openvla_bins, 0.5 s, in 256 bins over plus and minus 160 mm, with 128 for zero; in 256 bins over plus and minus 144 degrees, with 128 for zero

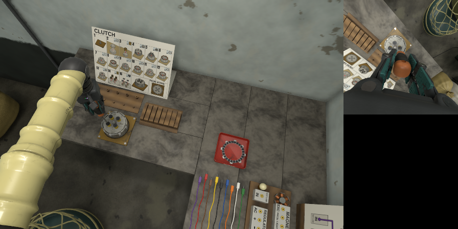R -300 -30 884, -1 44 90, -97 20 -11, 31. Base. Camera 1071, 0 -40 -91

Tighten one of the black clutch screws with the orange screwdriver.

127 128 129 128 105 77 0 128 128 128
